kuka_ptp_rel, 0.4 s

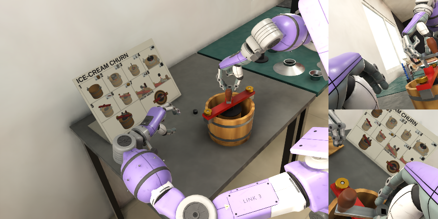R joints 140 22 -72 107 -105 92 -111, 508 42 996, -2 7 -100, 96 28 0, 17, tips 15 30 124, 24 60 125, 6 64 125, -10 43 56. L joints 99 62 -50 71 154 -74 -64, 571 254 943, 4 -74 -67, -36 61 -71, 44, tips 15 -18 124, 23 -76 125, 7 -76 125, -10 -40 66. Torso joints 250. Base. Camera -19 678 1557, 66 -44 -61, -64 -76 -14

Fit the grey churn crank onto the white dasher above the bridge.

R: PTP_REL {A1 -0.34, A2 0.00, A3 -0.47, A4 0.53, A5 -0.69, A6 0.09, A7 1.09}
R: GRIP(1.8)
